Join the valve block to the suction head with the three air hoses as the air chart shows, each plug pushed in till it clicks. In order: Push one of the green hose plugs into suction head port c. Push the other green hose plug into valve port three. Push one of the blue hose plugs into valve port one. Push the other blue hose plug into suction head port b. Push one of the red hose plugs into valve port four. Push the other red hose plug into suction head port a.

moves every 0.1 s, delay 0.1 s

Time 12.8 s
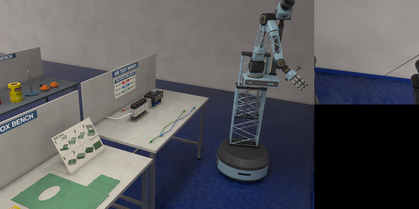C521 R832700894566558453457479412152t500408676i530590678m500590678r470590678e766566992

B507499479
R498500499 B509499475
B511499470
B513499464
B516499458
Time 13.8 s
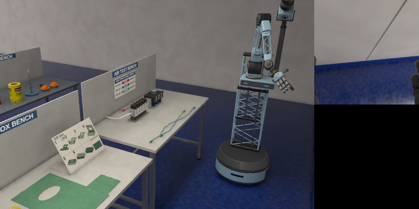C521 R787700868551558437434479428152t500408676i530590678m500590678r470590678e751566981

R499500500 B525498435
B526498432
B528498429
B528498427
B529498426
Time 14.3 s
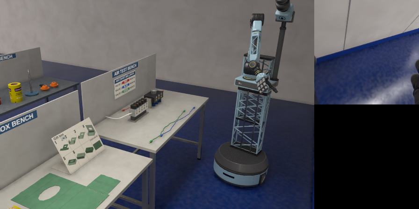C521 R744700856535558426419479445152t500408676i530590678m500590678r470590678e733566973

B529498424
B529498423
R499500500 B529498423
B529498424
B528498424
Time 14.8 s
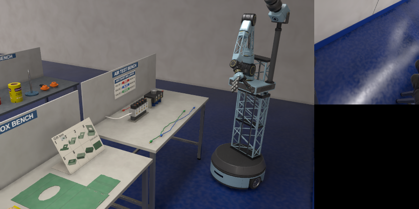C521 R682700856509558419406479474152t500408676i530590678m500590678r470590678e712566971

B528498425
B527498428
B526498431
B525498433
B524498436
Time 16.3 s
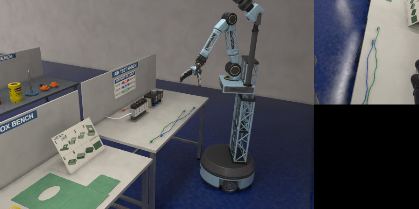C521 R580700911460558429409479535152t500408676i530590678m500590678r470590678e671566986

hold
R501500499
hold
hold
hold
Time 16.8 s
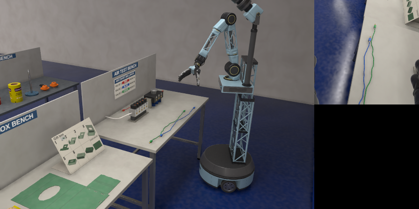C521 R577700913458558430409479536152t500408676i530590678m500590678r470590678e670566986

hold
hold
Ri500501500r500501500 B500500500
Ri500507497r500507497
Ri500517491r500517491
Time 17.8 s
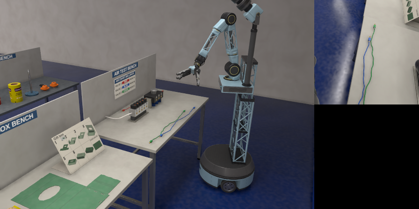C521 R577700913458558430409479537152t500407676i530621660m500590678r470621660e670566986

Ri500503497r500503497
R500500502t500502500m500498500
R500502509503500499500t500506500m500495500
R499504518505500497500t500508500m500492500
R499506527508500495500t500510500m500490500
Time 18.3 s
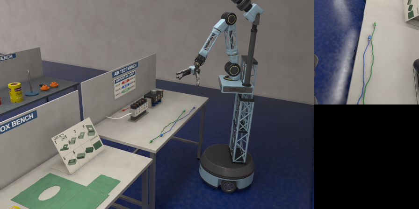C521 R577701916459561432409479536151t500412676i530625657m500586679r470625657e671566987

R498510532511500494500t500510499m500490499
R498513533513500493500t500509499m500490499
R498515533513500493500t500507500m500490500
R498517532514500493500t500506500m500490500
R498519530515500493500t500506500m500489500
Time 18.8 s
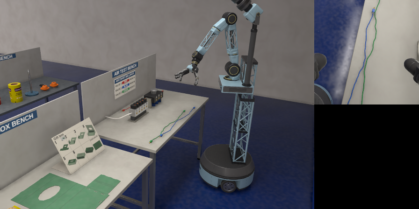C521 R577707931466575443407482532124t500424676i530625657m500571678r470625657e673566988

R498520528515500493500t500507500m500489500
R498521527515500493500t500508500m500489500
R498523525515500493500t500508499m500488500
R498524524516500493500t500509500m500488500
R498525522516500493500t500509500m500488500
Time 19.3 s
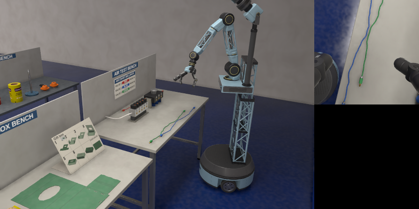C521 R577719947478592466405487528095t500435676i530625657m500553678r470625657e666567988

R498526521516500493500t500509500m500489500
R499528520515500493500t500509500m500489500e475509476
R498528518515500494500t500509500m500488500e474511471
R499530517516500494500t500509500m500488500e472513468
R499531516517500494500t500510500m500488500
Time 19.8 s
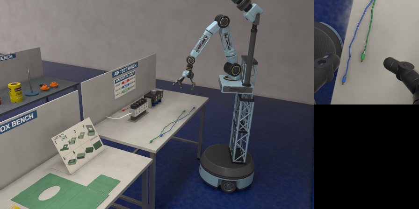C521 R576732958489599489403492525069t500446676i530625657m500537678r470625657e654571979

R498532516516500494500t500511500m500495500
R499534514516499494500t500512500m500495500
R499536513516499494500t500512500m500497500
R499538512516500495500t500512500
R499539511516500495500t500512500
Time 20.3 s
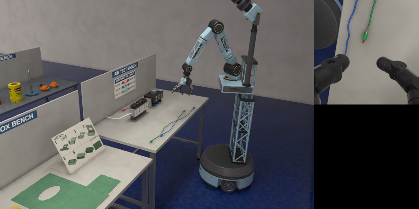C521 R576751968501598519403497523040t500462676i530625657m500526678r470625657e637582960

R500541511515499495500t500506498i500498502m500489497r500498502e468540456
R500543509513499496500t500501500i500500501m500499500r500500501e467541464
R500545509510500497500t500502500e469542467
R500546507t500506499i500499501m500495499r500499501e472541472
R500545506502499500500t500516495i500496504m500478491r500496504e475538480
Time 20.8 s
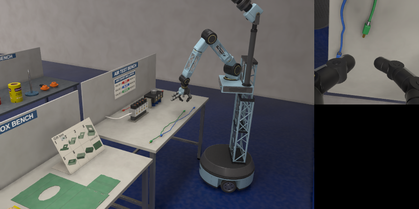C521 R576773974509591540403500522029t500470676i530624658m500522678r470624658e620602940

R500540505t500501500i500501499m500503500r500501499e478532486
R500534503t500498501m500510503e482528489
R500526501
R501519500
R500510500
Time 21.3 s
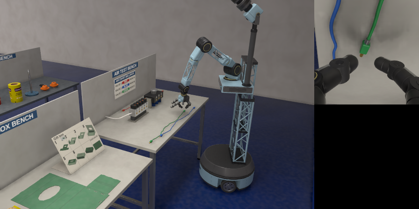C521 R576791975509591541402500522026t500474675i530624657m500523678r470624657e609619932

R500504500
hold
hold
R501505503
R501510505500501500500
R501515504
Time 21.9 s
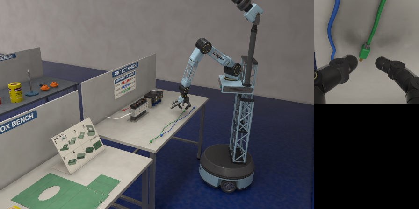C521 R576793975509591540402500521027t500474675i530625657m500524678r470625657e607622932

R500516502
R500513500
R500509500
hold
R501501500
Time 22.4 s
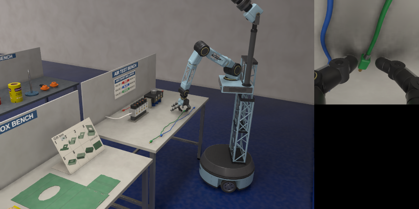C521 R576801977509591540403500522027t500474675i530625657m500524678r470625657e603628930

Rt500499501
hold
Rt500500501m500498500
R500501501500501500500t500503501m500495500
Rt500504500
Rt500505500m500495500
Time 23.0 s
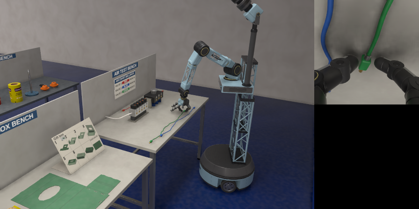C521 R576801976510591540403500523023t500475676i530625657m500521678r470625657e603628931

Rt500505500m500495500
Rt500505500m500495500
Rt500505500m500495500
Rt500501499m500498499
Rt500512495i500497502m500482492r500497502
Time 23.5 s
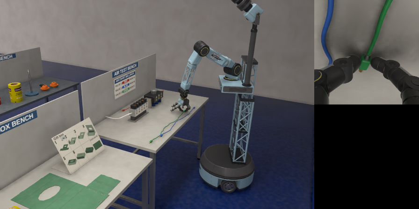C521 R576801976510591540403501523014t500479676i530625657m500516679r470625657e603628931

Rt500523489i500494505m500466481r500494505
R500499500t500531484i500493506m500457472r500493506
R500494500i500492506m500458474r500492506
R499487501t500527487i500492506m500461477r500492506
R499479502500494500500t500522490i500492506m500467482r500492506
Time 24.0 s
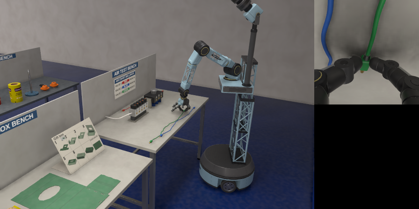C521 R576800976510591540403500523009t500481675i530617663m500514677r470617663e603627931

R498475504500489500500t500516493i500492505m500475488r500492505
R496476506500486500500t500512495i500492505m500480491r500492505
R495480507500487500500t500516494i500492505m500476489r500492505
R497488505501491500500t500519492i500492505m500471485r500492505
R499495502t500522490i500492504m500467482r500492504
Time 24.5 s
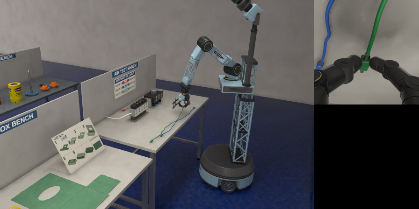C521 R574788979502591541400500504010t500481675i530604672m500514677r470604672e610617932

Rm500468483
Rt500516494i500495502m500476489r500495502
Rt500513495i500495502m500481491r500495502
hold
Ri500498501r500498501
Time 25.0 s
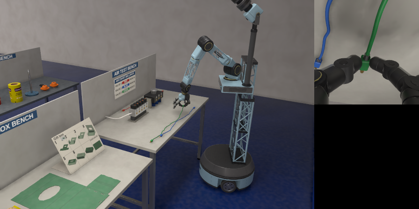C521 R574787979501591542400500502010t500481675i530595676m500514677r470595676e611616932

R498496504500497500500
R494489511499491500500
R490484518499485500500
R488485524500482500500t500515494i500501499m500478490r500501499
R486488524500480500500t500518493m500473487
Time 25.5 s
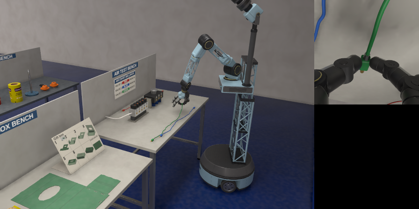C521 R571783985495591540401500487010t500481675i530594677m500514677r470594677e612613934

R487491524500480500500t500521491m500469484
R487492525500480501500t500524489m500465481
R487494524500480501500t500526487m500461477
R487495523500481500500t500529485m500457473
R486496523500481500500
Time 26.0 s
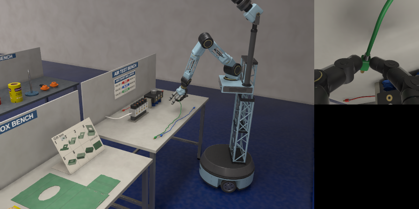C521 R564779996482592536411500455009t500481675i530594676m500514677r470594676e612610938

R486497524500480500500
R486498523500480501500
R485499523500480501500
R484500523500480500500e486514503
R483501524500480500500
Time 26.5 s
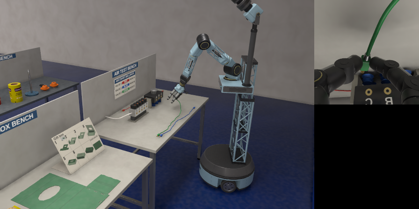C521 R555778999470592526435500424009t500482675i530595676m500514677r470595676e608614941

R482502524500480500500
R479503524500481500500
R476505524499481500500
R477507522499485501500
R479507517
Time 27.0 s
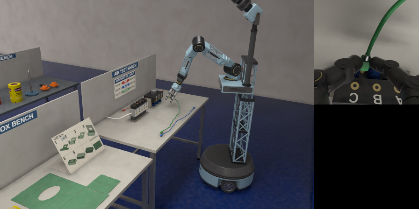C521 R544780999463592513466500406009t500482675i530595676m500514677r470595676e598621949

R485505509500498501500e491510506
Rt500525487i500499501m500461477r500499501e496505501
R499500501t500521491i500498501m500467483r500498501
R500499500t500516494i500494502m500475488r500494502
Rt500512495i500497501m500480491r500497501
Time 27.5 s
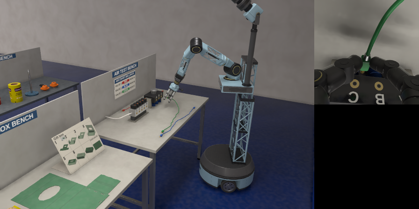C521 R539782999462592511469499405009t500482675i530593677m500514677r470593677e593625953

R497500503i500500501r500500501
R491500508i500503499r500503499
R484501513500501499500
R479501516e493503517
R478500515
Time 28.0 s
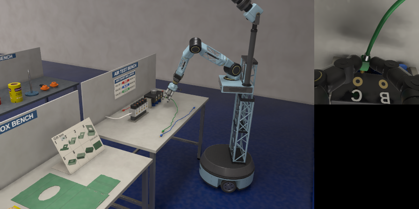C521 R536782999463592512469499405010t500481675i530593677m500514677r470593677e592625957

R482500511
R486499508
R491499506
R493500504
R494500503
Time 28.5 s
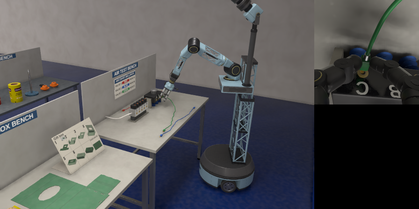C521 R527782999463592512468499405010t500481675i530593677m500514677r470593677e589627963

R494500503t500514495i500501500m500477490r500501500
Rt500517493m500472486
R495501503t500519491m500468483
Rt500522490m500464480
Rt500525488m500460476
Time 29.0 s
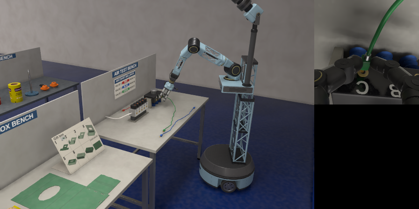C521 R527782999463592512468499405010t500482674i530595677m500515677r470595677e589627964

Rt500527487m500456473
R499500501
R505500498
R512501494
R519500490t500525488m500459475
R520499490t500520491i500496501m500466481r500496501
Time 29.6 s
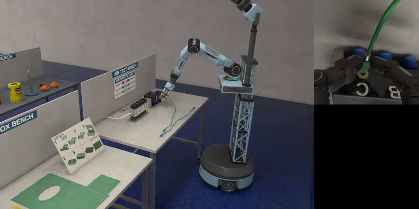C521 R529782999463592512468499405009t500483674i530594677m500515677r470594677e590627963

R517500491t500515494i500494502m500473487r500495502
R512501494t500511496i500496501m500479490e503500489
R506500497i500501500r500501500
Ri500503499m500479491
Ri500503499r500503499
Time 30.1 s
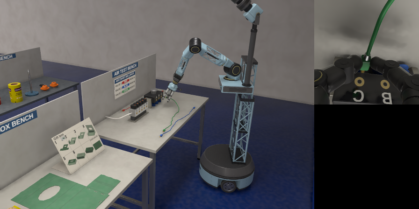C521 R536782999463592512468499405010t500482675i530590678m500515677r470590678e592626957

hold
R495500502
R487500506501501501500i500502499r500501499
R482500509
R481500509
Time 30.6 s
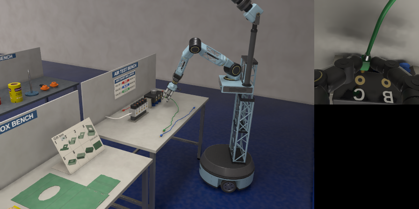C521 R534782999462592513468500405010t500481675i530593677m500515677r470593677e591626958

R484499508
R489499506
R493499504
R494500503
R496500503
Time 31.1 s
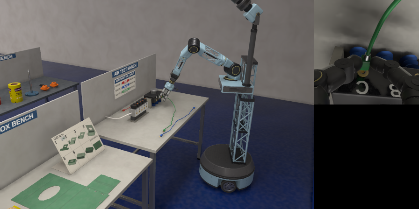C521 R526782999462592513467500405010t500481675i530594676m500515677r470594677e589627963

Rt500514495m500476489r500501500
R498500502t500517493m500472486
Rt500520491m500468483
Rt500522489m500463479
Rt500525488m500460476
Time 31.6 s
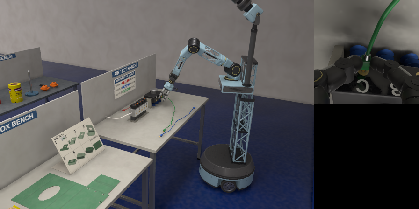C521 R526782999462592513468500405010t500482675i530594676m500515677r470595676e589627964

R497501502t500527486m500456472
R494502504
R491502505
R491502505
R490501505
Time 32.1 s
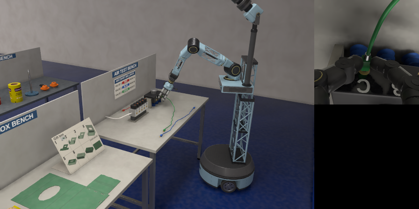C521 R524783999462592513467500405009t500483674i530594676m500515677r470595676e588628965

R489502506
R490502505
R492502505501501501500
hold
hold
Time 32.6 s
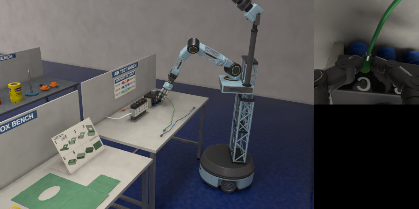C521 R523782999462592513468500405009t500483674i530594676m500515677r470595676e588628966

R498501502
R502499500
R502500500
R502500500
hold
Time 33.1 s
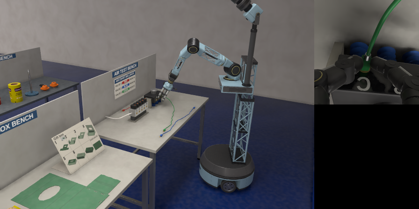C521 R523782999462591513467500405009t500483674i530594676m500515677r470595676e588628965

hold
R501499501500500500500t500514494m500476489
R500499501500499500500t500501500m500499500
Rt500499500m500500501
Rm500500499
Rt500499499m500499499
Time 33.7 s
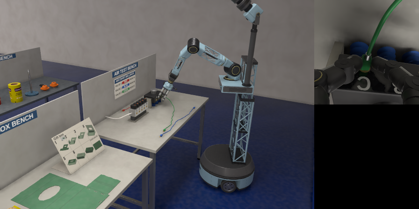C521 R523782999462591513468500405013t500481675i530594676m500518678r470595676e588628965

Rm500500499
Rt500495500i500502499m500503500r500502499
Rt500492501i500515492m500507500r500515492
Ri500520489m500507500r500517491
Rt500496501i500520488m500504500r500516490
R502498499i500516489r500514490
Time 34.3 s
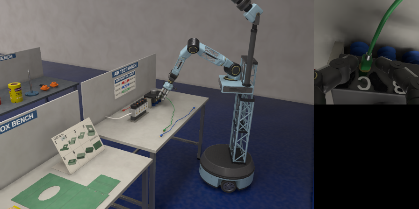C521 R523782999462591513468500405027t500474675i530610668m500524678r470609669e588628965

R504496498500501500500i500511491r500512490e503496496
R507491496i500507494r500510492e506492495
R509486495e509487496
R512484489500499500500e513483493
R515486479500497500500e515483487
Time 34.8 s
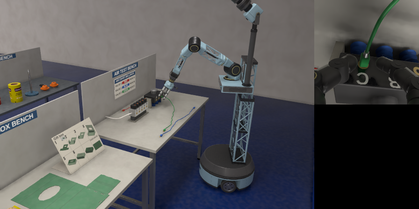C521 R526778999462591514467500405028t500473675i530624658m500525678r470624657e591624963

R516490464500493500500e517486478
R515493453500488500500e518489472
R513496446500485500500e518492469
R510498444500484500500e518494470
R508499443500483500500e517496472
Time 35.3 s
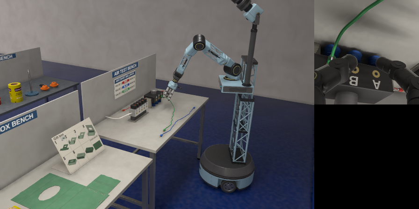C521 R534773999459591506486500401028t500473675i530624657m500525678r470625657e600617951

R506500443500482500500e516497474
R505500443500481501500e515498476
R503501443499481501500e514499479
R502501443499481500500e513500481
R501502443499480500500
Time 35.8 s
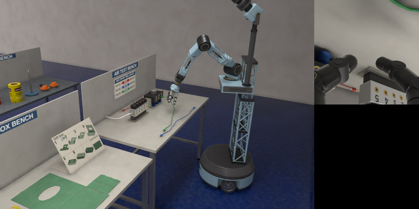C521 R536773981459591492519500402028t500473675i530624657m500525678r470625657e608616937

R499502443499480501500
R499502444499480501500
R498502444499480501500e509504485
R498503444499480500500e507506485
R497504444499480500500e505507486
